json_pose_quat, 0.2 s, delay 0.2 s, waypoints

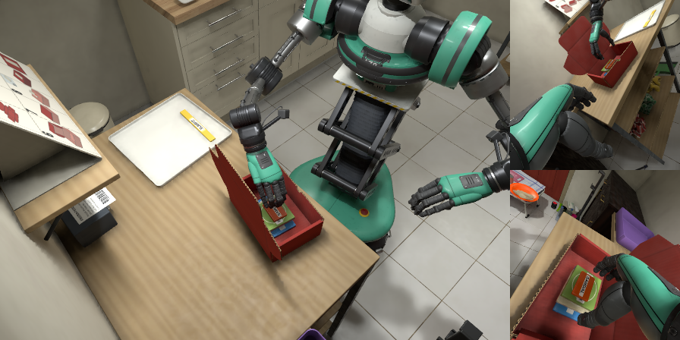R 597 -34 934, -1 -1 -100, 42 91 -1, 80, tips 15 0 125, 21 94 125, 4 96 126, -13 94 122, -27 95 107. L 433 334 987, 17 -19 -97, -62 75 -25, 83, tips 15 2 124, 21 -96 126, 4 -95 126, -12 -96 121, -28 -97 106. Base. Camera 1070 293 1785, -47 -38 -80, -60 80 -3
{"right": {"position": [0.597, -0.034, 0.934], "rotation": [0.002, -0.213, -0.977, 0.005], "gripper": 0.080, "thumb": [0.015, 0.000, 0.125], "index": [0.021, 0.094, 0.125], "middle": [0.004, 0.096, 0.126], "ring": [-0.013, 0.094, 0.122], "little": [-0.027, 0.095, 0.107]}, "left": {"position": [0.433, 0.334, 0.987], "rotation": [0.048, -0.336, 0.933, -0.117], "gripper": 0.083, "thumb": [0.015, 0.002, 0.124], "index": [0.021, -0.096, 0.126], "middle": [0.004, -0.095, 0.126], "ring": [-0.012, -0.096, 0.121], "little": [-0.028, -0.097, 0.106]}, "base": [0.000, 0.000, 0.000]}

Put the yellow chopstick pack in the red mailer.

{"right": {"position": [0.562, -0.129, 0.942], "rotation": [0.002, -0.360, -0.933, 0.002], "gripper": 0.079, "index": [0.021, 0.095, 0.125], "middle": [0.004, 0.094, 0.125]}, "left": {"position": [0.432, 0.333, 0.987], "rotation": [0.046, -0.331, 0.935, -0.117], "thumb": [0.015, 0.003, 0.124]}}
